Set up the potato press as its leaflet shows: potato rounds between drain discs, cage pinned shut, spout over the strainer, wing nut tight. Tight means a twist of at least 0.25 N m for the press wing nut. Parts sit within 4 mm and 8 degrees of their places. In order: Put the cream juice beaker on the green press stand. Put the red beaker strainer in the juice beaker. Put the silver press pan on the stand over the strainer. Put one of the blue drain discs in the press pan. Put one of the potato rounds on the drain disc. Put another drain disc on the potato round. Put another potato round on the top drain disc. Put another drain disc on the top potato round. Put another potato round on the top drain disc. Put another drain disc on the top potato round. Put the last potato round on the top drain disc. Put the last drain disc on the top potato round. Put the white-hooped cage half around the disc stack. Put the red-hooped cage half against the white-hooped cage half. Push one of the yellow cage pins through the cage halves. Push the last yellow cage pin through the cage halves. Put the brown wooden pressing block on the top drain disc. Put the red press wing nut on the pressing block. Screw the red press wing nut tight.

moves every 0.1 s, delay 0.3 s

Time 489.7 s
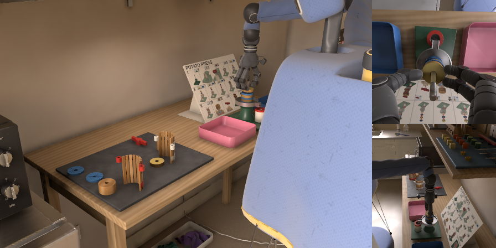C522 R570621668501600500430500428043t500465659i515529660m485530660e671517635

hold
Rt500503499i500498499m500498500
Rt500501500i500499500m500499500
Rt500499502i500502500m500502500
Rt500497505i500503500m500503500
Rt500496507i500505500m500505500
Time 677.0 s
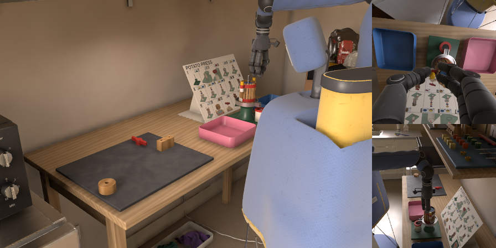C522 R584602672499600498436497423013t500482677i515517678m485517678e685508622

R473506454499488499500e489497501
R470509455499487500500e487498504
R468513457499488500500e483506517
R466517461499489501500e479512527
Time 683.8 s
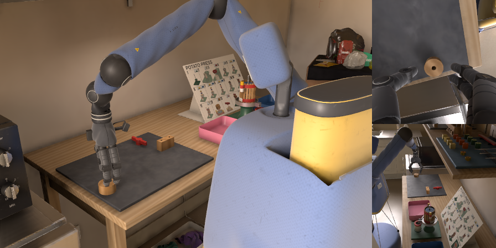C522 R433642503500600500546500411077t500449677i515549678m485549678e521515561

R499515500
R500514500
R500512500
R500509500
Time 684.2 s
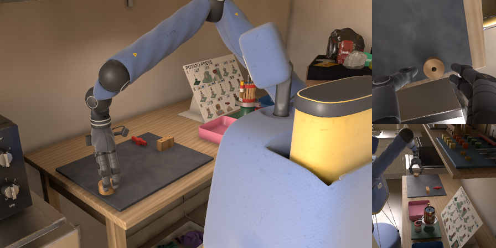C522 R432647503500600500546500411077t500449677i515549678m485549678e519517562

hold
R501501499
hold
hold
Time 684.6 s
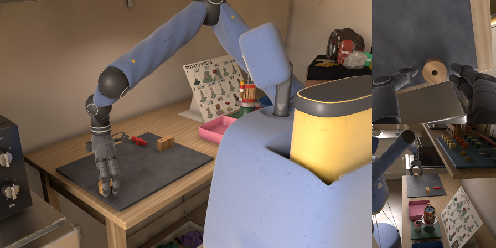C522 R431652503500600500546500411077t500449677i515549678m485549678e516520563

hold
Rt500505500i500495500m500495500
hold
Rt500505500i500495500m500495500
Rt500505500i500495500m500495500
Rt500505500i500495500m500495500
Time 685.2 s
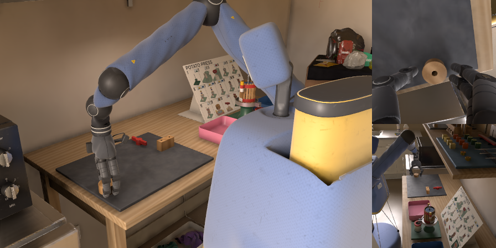C522 R431652503500600500546500411074t500451677i515547678m485547678e516520563

Rt500505500i500495500m500495500
Rt500505500i500495500m500495500
Rt500505500i500495500m500495500
Rt500505500i500495500m500495500
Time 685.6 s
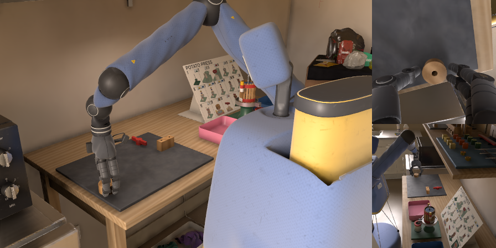C522 R431652503500600500546500411062t500457677i515541678m485541678e516520563

Rt500505500i500495500m500495500
Rt500506500i500495500m500495500
Rt500500499i500500499m500499500
Rt500504499i500498500m500498500
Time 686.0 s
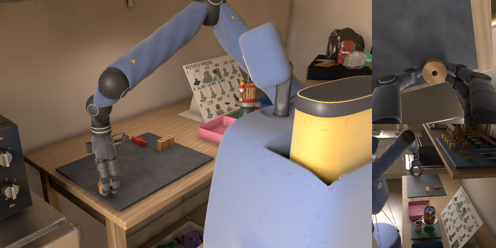C522 R431652503500600500546500411051t500463677i515536678m485536678e516520563

Rt500507498i500495499m500496499
Rt500509498i500493499m500494499
hold
Rt500508498i500493498
hold
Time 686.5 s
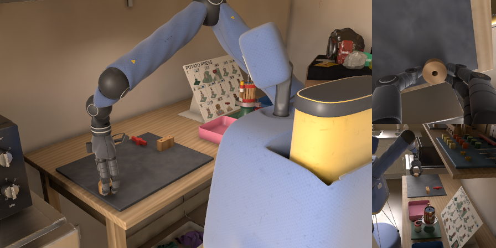C522 R431652503500600500546500411049t500464677i515536678m485535678e516520563

hold
R500497499
R500494499
R500491499e503495497
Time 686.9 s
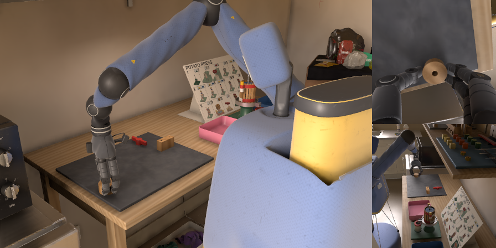C522 R431652503500600500546500411048t500465676i515535678m485534678e516520563

R500490499e504495497
R500490500e504496498
R501491500
hold
